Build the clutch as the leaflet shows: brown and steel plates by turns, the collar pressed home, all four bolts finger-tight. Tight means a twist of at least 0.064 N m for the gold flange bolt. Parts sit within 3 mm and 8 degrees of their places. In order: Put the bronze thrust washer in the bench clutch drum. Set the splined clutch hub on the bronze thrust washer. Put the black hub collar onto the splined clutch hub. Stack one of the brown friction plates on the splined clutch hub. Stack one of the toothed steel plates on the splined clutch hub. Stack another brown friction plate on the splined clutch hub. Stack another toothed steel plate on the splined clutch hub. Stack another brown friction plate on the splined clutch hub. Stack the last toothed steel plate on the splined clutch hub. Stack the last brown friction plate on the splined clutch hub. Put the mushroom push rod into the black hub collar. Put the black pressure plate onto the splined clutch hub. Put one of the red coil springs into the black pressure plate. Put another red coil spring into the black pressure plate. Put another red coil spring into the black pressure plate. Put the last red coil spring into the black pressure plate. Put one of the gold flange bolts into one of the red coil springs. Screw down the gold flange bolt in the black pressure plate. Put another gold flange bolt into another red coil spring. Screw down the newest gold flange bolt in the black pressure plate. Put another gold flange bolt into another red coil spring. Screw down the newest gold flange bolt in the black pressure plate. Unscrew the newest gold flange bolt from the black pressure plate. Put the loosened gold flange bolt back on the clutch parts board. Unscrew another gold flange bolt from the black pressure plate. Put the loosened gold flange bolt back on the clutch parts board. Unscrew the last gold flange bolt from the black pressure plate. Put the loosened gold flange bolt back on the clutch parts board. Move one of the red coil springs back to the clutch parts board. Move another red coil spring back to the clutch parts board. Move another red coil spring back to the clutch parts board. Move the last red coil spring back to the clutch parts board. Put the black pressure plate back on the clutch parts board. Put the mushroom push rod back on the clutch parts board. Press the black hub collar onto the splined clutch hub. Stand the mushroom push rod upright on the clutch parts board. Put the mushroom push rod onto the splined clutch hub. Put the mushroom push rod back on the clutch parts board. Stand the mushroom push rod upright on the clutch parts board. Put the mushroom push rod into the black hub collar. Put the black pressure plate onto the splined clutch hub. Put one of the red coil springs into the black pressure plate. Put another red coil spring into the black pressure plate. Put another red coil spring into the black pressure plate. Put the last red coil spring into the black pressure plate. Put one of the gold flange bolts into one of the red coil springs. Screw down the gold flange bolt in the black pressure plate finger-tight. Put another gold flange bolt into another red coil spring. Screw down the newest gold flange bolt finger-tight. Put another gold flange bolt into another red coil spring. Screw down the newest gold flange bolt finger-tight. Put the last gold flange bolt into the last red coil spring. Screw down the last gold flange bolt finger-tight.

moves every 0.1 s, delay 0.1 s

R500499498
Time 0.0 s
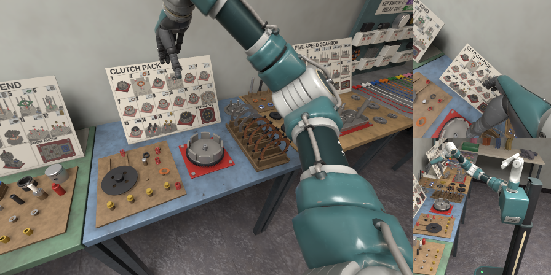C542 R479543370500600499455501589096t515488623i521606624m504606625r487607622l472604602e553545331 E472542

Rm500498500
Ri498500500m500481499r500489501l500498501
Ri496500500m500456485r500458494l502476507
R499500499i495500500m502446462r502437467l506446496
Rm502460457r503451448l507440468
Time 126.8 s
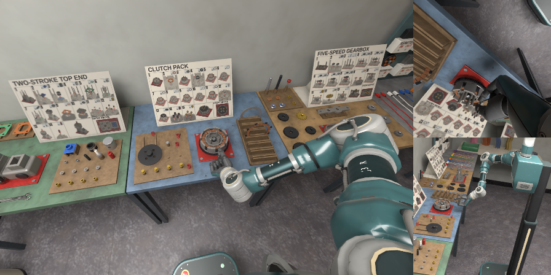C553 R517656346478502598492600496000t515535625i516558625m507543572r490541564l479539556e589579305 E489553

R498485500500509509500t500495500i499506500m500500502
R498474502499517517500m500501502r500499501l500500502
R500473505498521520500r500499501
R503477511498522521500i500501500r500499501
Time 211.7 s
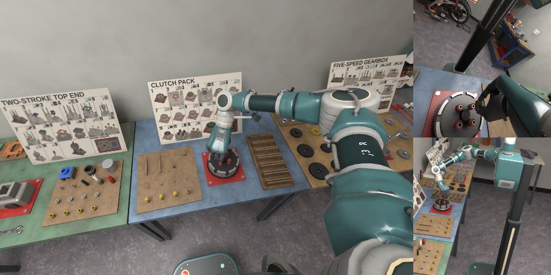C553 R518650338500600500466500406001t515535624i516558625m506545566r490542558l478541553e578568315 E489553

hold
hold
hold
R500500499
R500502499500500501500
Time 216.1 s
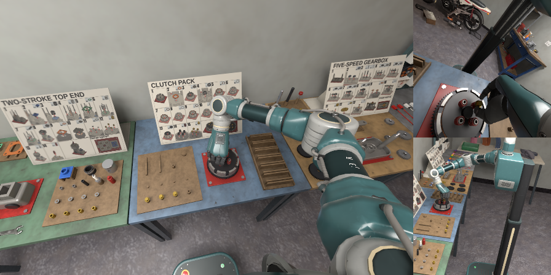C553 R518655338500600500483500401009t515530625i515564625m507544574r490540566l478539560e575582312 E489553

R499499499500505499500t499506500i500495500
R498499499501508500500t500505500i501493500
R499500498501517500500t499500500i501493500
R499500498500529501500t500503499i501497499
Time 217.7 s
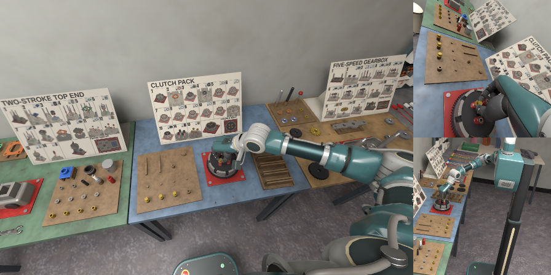C553 R517655338501600499418501558000t514536624i516558625m507544565r490541558l478540553e605585285 E489553

R499499499501546500500m500501498r500501499l500501499
R499499500501551500500
R499499500501554500500
R499499500501554500500r499501499
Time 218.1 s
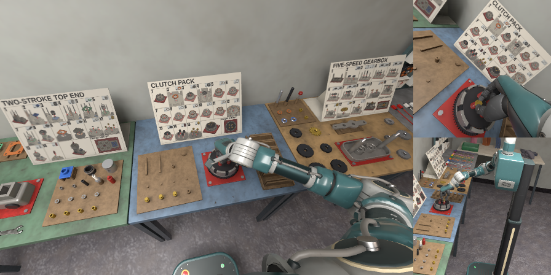C553 R517655338499600499484500599001t515536624i516558625m507545563r490542557l478541551e595607276 E489553

R499499499501554499500
R499499499500552499500
R498499499500535499500
R498499498500514498500
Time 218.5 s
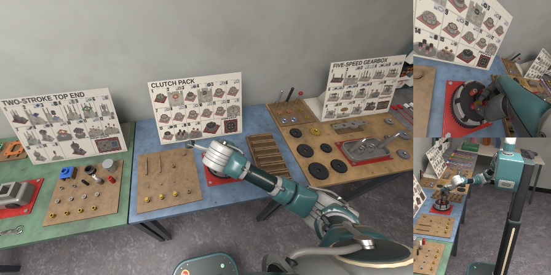C553 R518655338499600500550500586001t515536624i516558625m507545563r490542556l478542551e577621275 E489553

hold
hold
R499498499
hold
hold
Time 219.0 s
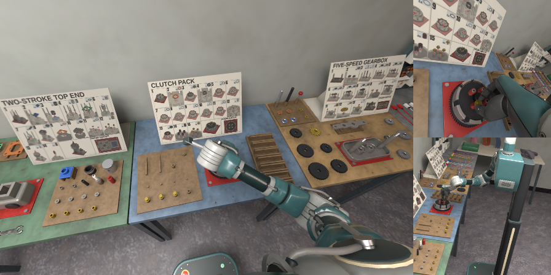C553 R518655338500600500552500585001t515536624i516558625m507545563r490542556l478542551e575622276 E489553

R499497499
hold
hold
hold
R499498499500497500500t502507498i501494498
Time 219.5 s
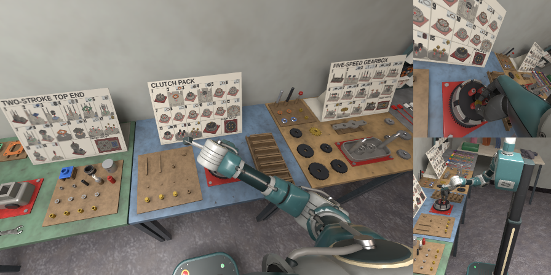C553 R518655338500600500552500585001t516536624i516558625m507545563r490542556l478542551e575622276 E489553

R499497499500491500500t500501500i500499500
R499497499500473500500t500499500i500501500
R499498499500455500500t500498500i500501500e549469498
R500499498500446500500t500498500i500502500
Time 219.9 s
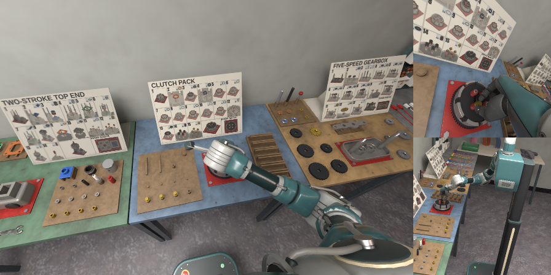C553 R518655339501600500517500599003t516534624i516560626m507545563r489542556l478542551e587615276 E489553

R500500498500444500500t500498500i500503500
R499500498500444500500t500496500i500504500
R499500498499445500500i499503500e530454514
R500499499499451500500t500498500m500500503r500498503l500499503
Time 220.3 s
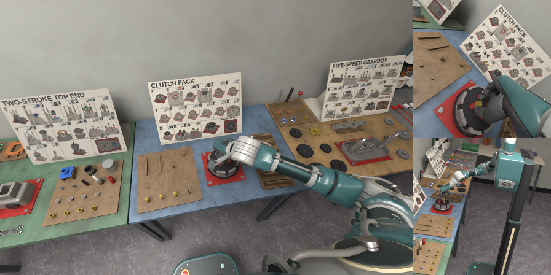C553 R517655338501600500439501579009t516530624i516564626m507545563r489542556l478542551e602597279 E489553

R501499500500458501500m500499506r500498506
R501500499500461501500m500499504r501498506l501497504
R501500499500461500500m499499506r500500503l501498503
R500500500499460500500t499500500m499499505r500500502l501499503
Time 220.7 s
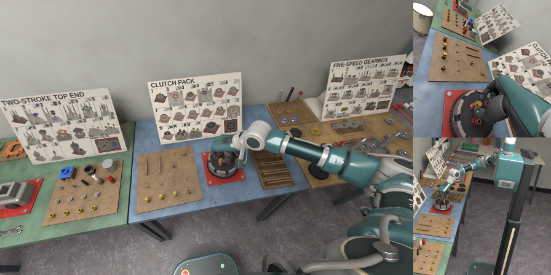C553 R517654338501600501405501530009t516530624i515564626m507544569r490540562l478539556e604588285 E489553

R499500499499458500500m500500505r500500502
R499500498499452500500r500500502l500500502
R499499498499446500500r500500502
R499499499499443500500r500500502l500500502
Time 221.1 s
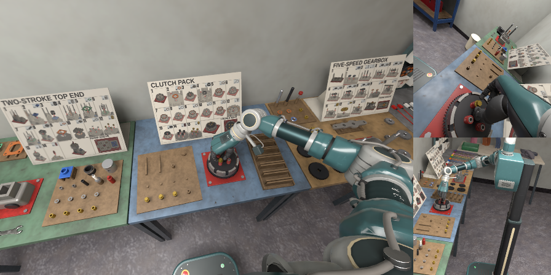C553 R517654338500600501404500472009t515530624i515564626m507544573r490540564l478539558e598589291 E489553

R499500499500443499500
R500501499500443499500e458494532
R500501499500450498500
R500499499500472498500
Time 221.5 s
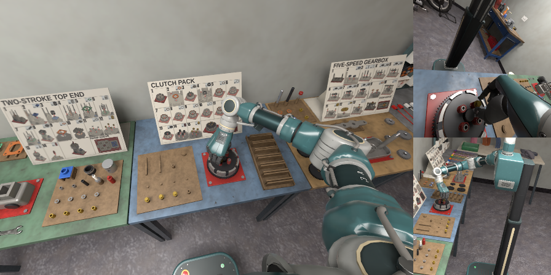C553 R517655338499600501457500410009t515530624i515564626m507544574r490540566l478539560e582590304 E489553

R501499498500491498500
hold
R500500499
hold
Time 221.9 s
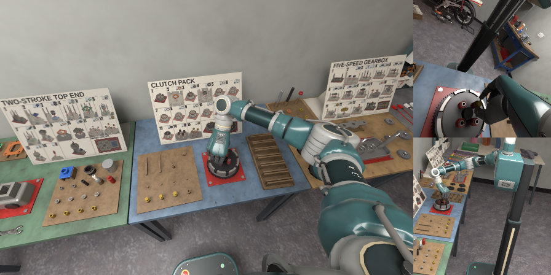C553 R518654338500600500472500404009t515530624i515564626m507544574r490540566l478539560e576589308 E489553

hold
R499501499500500500500
R499502498
R499501498
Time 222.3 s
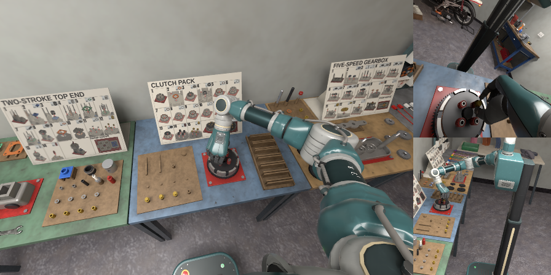C553 R518655338500600500471500404009t515530624i515564626m507544574r490540566l478539560e576589308 E489553

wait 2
R499499499500501500500t500504500i501495500
R499499499500502500500t500505500i501494500
R500500499500504500500t500505500i501493500
R500500499500508500500t500505500i500493500
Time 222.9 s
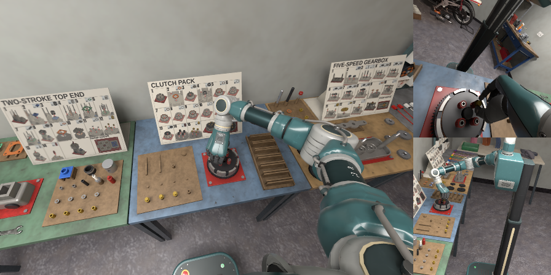C553 R517655338500600500469500405004t515533625i516559626m507544574r490540566l478539560e577589307 E489553

R500500498500518500500t500501499i500497499e513498494
R500500498500529500500t501505498i501494497r500500499l501500499
R499500499501540500500t502510497i502491496m500500497r500500497l501501498
R499500499501548501500t503513496i502489496l501500497
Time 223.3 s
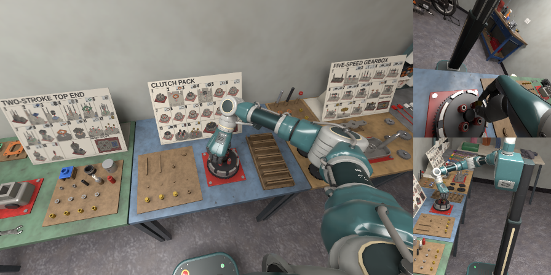C553 R518655338500600500447500415002t514533624i516557626m507544574r490540566l479539559e582589305 E489553

R500499499501551501500m500500497r500500497l501500497
R500499499500552501500m500500497r500500497e535494472
R499499499500550501500m500500497r500500497l500500498
R499500499501547501500m500500497r500500497l500500498
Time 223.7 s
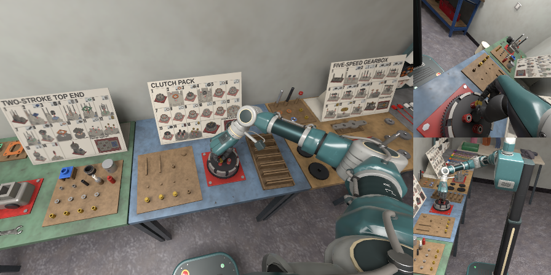C553 R517655338501600499402501482001t514535624i516557625m507544569r490540561l479539556e599588291 E489553

R499500498501544500500
R499499498501542501500t503511497m500500497r500501497l500501498e512510476
R498499498501542501500e504529470
R498499498501544500500e495542467
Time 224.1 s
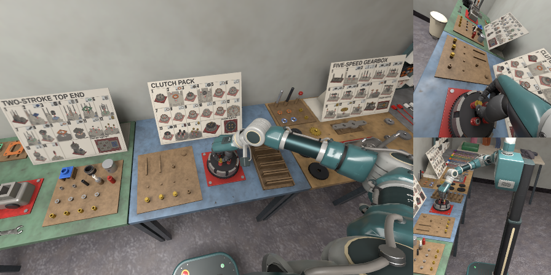C553 R517655338500600500411500545001t514535624i516557625m507544566r490540558l479540553e604592280 E489553

R499499499501547500500m500501497r500501499l500501499
R499499499501550500500
R499499499501552500500
R499499499501553500500t504511497r499501499l500501499
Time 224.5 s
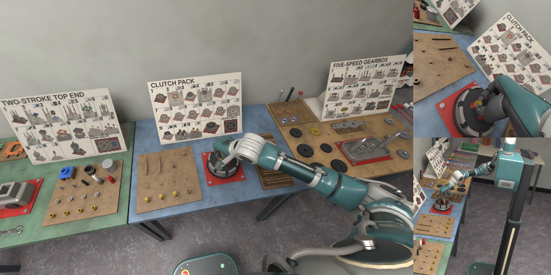C553 R517655338500600499460500592001t514535624i516557626m507545563r490541557l478541552e596609271 E489553

R499499499501553500500
R499499499500553499500
R499499498500549499500
R498499498500531499500
